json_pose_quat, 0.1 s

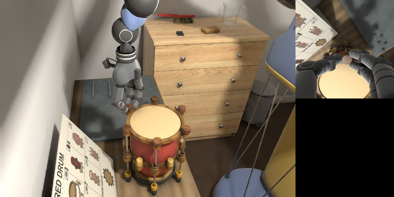R 803 7 271, 0 0 -100, -68 -74 0, 17, tips 0 -18 174, 15 20 177, -15 22 177. Base. Camera 889 673 782, -19 -79 -58, -98 21 3
{"arm": {"position": [0.803, 0.007, 0.271], "rotation": [0.001, 0.932, -0.364, 0.000], "gripper": 0.017, "thumb": [0.000, -0.018, 0.174], "index": [0.015, 0.020, 0.177], "middle": [-0.015, 0.022, 0.177]}, "base": [0.000, 0.000, 0.000]}

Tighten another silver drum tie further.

{"arm": {"position": [0.805, 0.005, 0.272], "rotation": [0.000, 0.863, -0.505, -0.005], "gripper": 0.002, "thumb": [0.000, -0.013, 0.172], "index": [0.015, 0.013, 0.175], "middle": [-0.015, 0.013, 0.175]}, "base": [0.000, 0.000, 0.001]}
